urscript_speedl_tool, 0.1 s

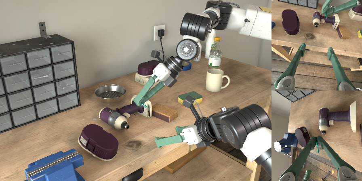R 6 484 936, -67 74 -5, 48 48 73, 5. L 104 538 790, -53 57 63, 77 0 64, 80. Camera 623, -1 43 90, 100 1 0

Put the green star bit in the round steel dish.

speedl(in_tool([0.172, 0.074, 0.011, 0.08, 0.12, -0.63]), a=5) # right
rq_move(255) # right
speedl(in_tool([0.006, -0.003, -0.090, 0.07, 0.06, 0.00]), a=5) # left
rq_move(70) # left
